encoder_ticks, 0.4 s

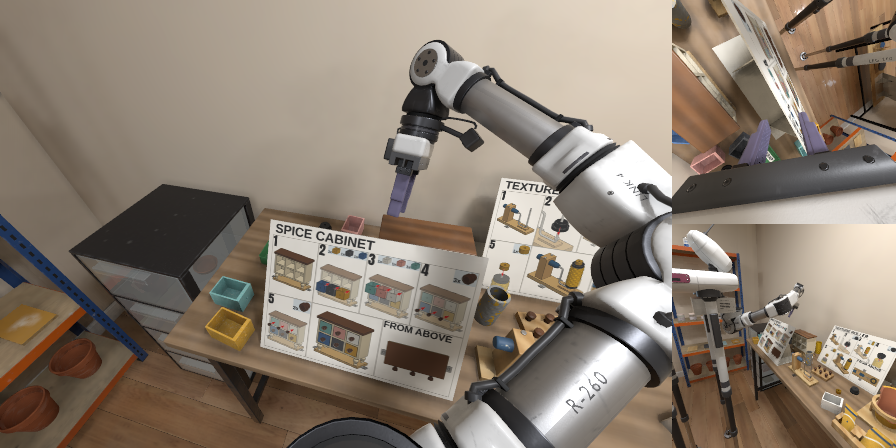R joints 57 111 -75 91 135 -115 -23, 650 -33 327, -40 14 -91, -86 30 42, 40. Torso joints 655. Base. Camera 254 14 615, 75 12 -65, 16 -99 0
2695,3306,1199,3086,3584,735,1789,40,655,0,0,2048

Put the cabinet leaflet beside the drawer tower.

2625,3328,1118,3099,3611,747,1671,40,655,0,0,2048
